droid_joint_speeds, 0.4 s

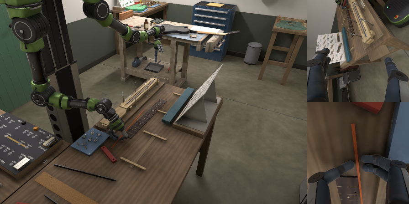R joints -20 -13 104 -13 -52 -159, 437 -114 861, 3 0 -100, -100 -6 -3, 16, tips 0 -17 130, 12 16 131, -12 16 131. L joints 80 46 46 7 -112 -127, 262 714 1049, 47 -71 -52, -47 30 -83, 126, tips 0 75 145, 12 -74 147, -12 -74 147. Torso joints 744. Base. Camera 1050 -846 1787, -38 73 -57, 88 48 2

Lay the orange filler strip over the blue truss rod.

[0.00, 0.00, 0.00, 0.00, 0.00, 0.00, 0.96, 0.000, 0.023, -0.003, 0.000, -0.017, 0.000, 0.000, -0.014, 0.000, 0.00, 0.00, 0.00, 0.00, 0.00, 0.00, 0.00, 0.000, 0.000, 0.000, 0.000, 0.000, 0.000, 0.000, 0.000, 0.000, 0.000, 0.000, 0.000, 0.000]
